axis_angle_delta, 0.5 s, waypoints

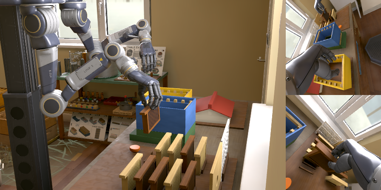R 470 -237 223, 9 -20 -97, 96 -24 14, 13, tips 15 32 124, 21 59 126, 4 61 125, -13 60 122, -27 57 109. L 405 312 242, 0 -1 -100, -22 98 -1, 29, tips 15 -25 124, 21 -69 126, 4 -69 126, -12 -69 121, -28 -71 109. Base. Camera 550 -1387 605, -9 95 -28, 100 9 -2

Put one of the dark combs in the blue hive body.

right position: 0.1 6.4 4.4; rotation: -0.64 0.74 0.22 4.3; gripper: 0.0; thumb: 0.0 1.6 -0.5; index: 0.0 -1.0 -0.3; middle: 0.0 -0.4 -0.2; ring: 0.1 -0.2 -0.1; little: 0.0 0.0 0.0
left position: 0.0 0.0 0.0; gripper: 2.9; thumb: 0.0 0.0 0.0; index: 0.0 0.0 0.0; middle: 0.0 0.0 0.0; ring: 0.0 0.0 0.0; little: 0.0 0.0 0.0
base: 0.0 0.0 0.0
